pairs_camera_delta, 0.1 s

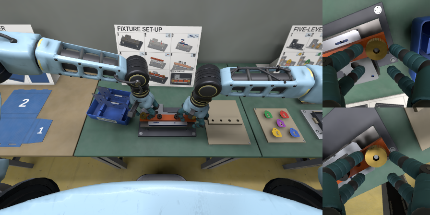R 120 47 533, -1 52 85, 84 46 -28, 35, tips 19 -25 132, 19 26 131, -19 25 131, -19 -25 131. L -69 17 551, 0 52 85, -94 -29 18, 35, tips 19 25 131, 19 -26 131, -19 -25 131, -19 25 131. Base. Head 0 58. Camera 582, 0 -53 -85

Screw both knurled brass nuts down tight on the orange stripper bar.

R: position x=+0 y=-1 z=+0 rotation rx=-0.1 ry=+0.9 rz=+1.5 grip=-13 thumb thumb_x=+0 thumb_y=+9 thumb_z=-2 index index_x=+0 index_y=-12 index_z=-3 middle middle_x=+0 middle_y=-11 middle_z=-3 ring ring_x=+0 ring_y=+11 ring_z=-3 | L: position x=+1 y=+0 z=+0 rotation rx=-0.1 ry=+0.8 rz=+1.3 grip=-24 thumb thumb_x=+0 thumb_y=-10 thumb_z=+0 index index_x=+0 index_y=+10 index_z=+0 middle middle_x=+0 middle_y=+10 middle_z=+0 ring ring_x=+0 ring_y=-10 ring_z=+0 | base forward=+0 left=+0 turn_left=+0.0
